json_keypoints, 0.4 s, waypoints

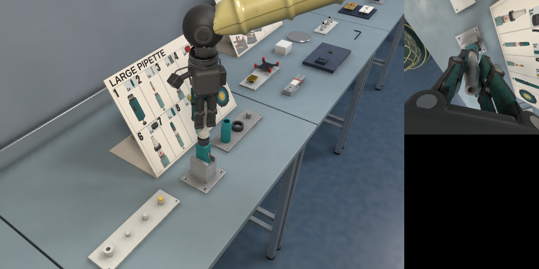R 817 -207 1011, 0 0 -100, 74 -67 0, 21. Camera 418 377 1554, 43 -63 -65, -82 -57 0
{"arm": {"points": [816.9, -207.4, 1130.5, 801.7, -193.5, 1010.5, 832.0, -221.2, 1010.5]}}

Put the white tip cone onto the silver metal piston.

{"arm": {"points": [816.9, -207.4, 1126.0, 804.4, -196.0, 1006.0, 829.1, -218.6, 1005.9]}}
